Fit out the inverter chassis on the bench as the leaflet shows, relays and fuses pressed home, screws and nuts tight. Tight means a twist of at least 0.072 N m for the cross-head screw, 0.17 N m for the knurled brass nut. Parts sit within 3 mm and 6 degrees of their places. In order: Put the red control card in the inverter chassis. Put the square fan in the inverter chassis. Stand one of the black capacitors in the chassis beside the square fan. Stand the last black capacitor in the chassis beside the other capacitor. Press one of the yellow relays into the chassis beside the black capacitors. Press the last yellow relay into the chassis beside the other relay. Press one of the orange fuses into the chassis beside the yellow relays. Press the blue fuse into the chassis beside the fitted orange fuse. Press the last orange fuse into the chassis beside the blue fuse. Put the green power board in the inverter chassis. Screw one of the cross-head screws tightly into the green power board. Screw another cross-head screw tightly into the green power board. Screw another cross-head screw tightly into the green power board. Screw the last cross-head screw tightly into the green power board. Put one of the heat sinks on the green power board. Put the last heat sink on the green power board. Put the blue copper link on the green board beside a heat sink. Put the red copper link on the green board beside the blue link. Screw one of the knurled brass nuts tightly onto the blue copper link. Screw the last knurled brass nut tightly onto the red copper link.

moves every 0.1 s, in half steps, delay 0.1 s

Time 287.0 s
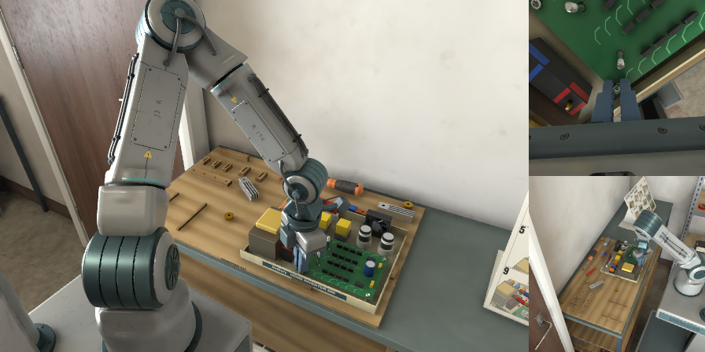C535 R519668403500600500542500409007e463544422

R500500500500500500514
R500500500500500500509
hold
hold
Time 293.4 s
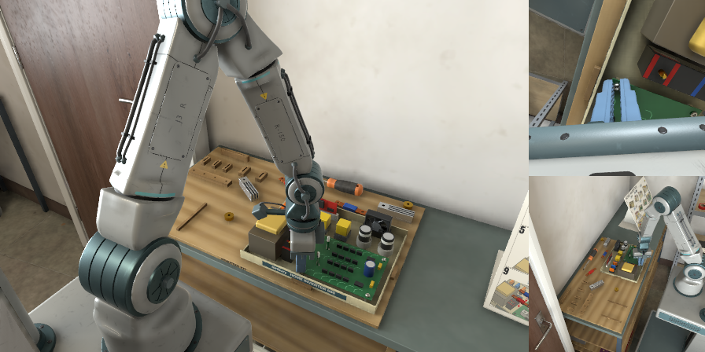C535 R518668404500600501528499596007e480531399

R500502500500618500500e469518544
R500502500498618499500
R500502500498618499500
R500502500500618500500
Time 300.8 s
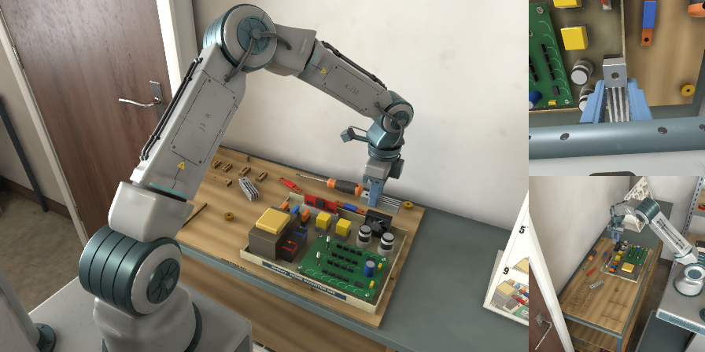C535 R562649436500600501549499587023e490546413

R425504431e460450462
R428510433e466460463
R435516442e475468468
R456526461501500503500e490486485
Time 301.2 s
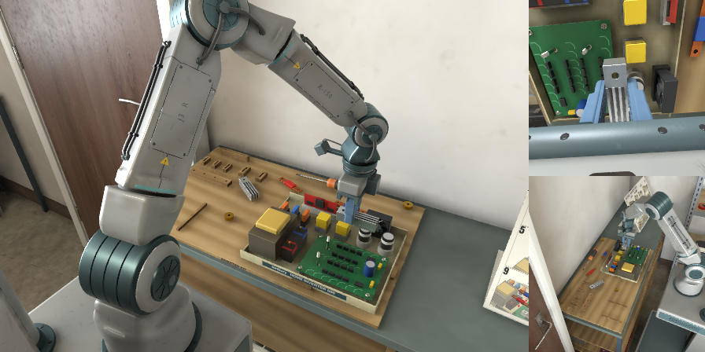C535 R546650421500600501550499587023e481534405

R478530482
R494520494
R498506499
hold
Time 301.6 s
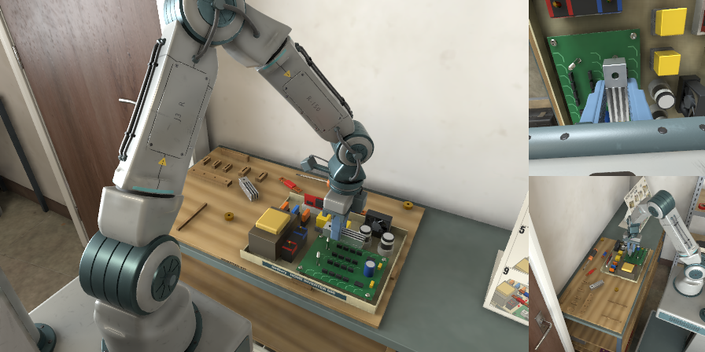C535 R540655416498600501550500587023e480533403

R500500500
hold
R500502500498502499500
R500506500
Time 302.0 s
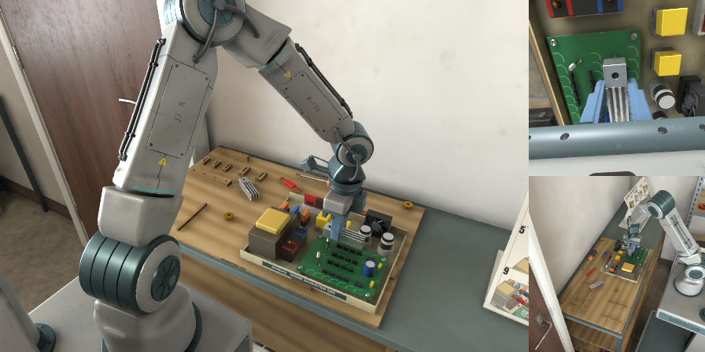C535 R540655416498600501550500587023e480533403

R498506499
R498504499
R498504499
R500504500
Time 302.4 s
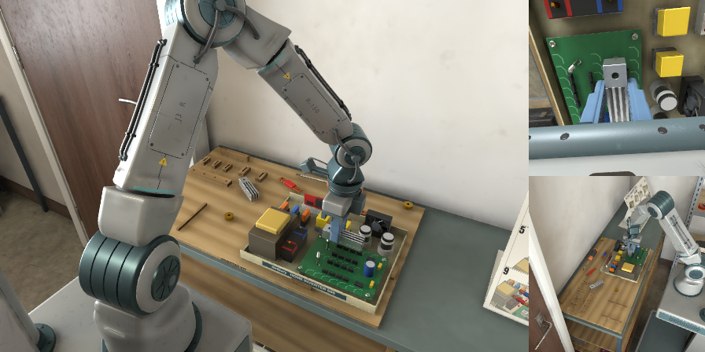C535 R539656416499600501551500586023e480534404

R500504500
R500504500
hold
hold
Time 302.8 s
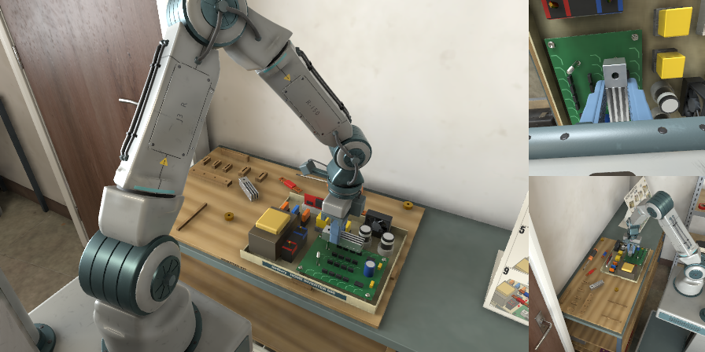C535 R539658416499600501551500586023e481534404

R500500500
hold
R500502500
R500512500
R500522500501498498500
R502526501
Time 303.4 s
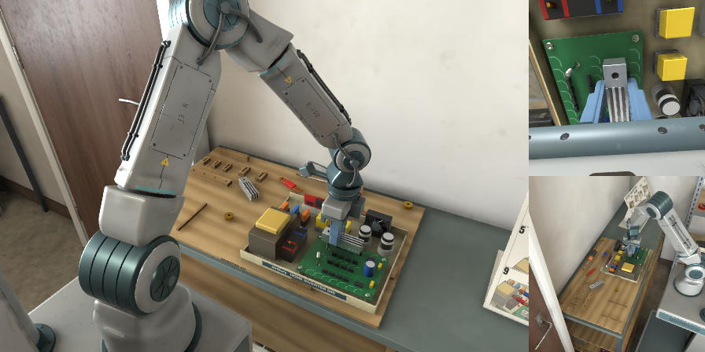C535 R539659416499600501550500586023e482535405

R500524500502498501500
R500518500
R500512500
hold
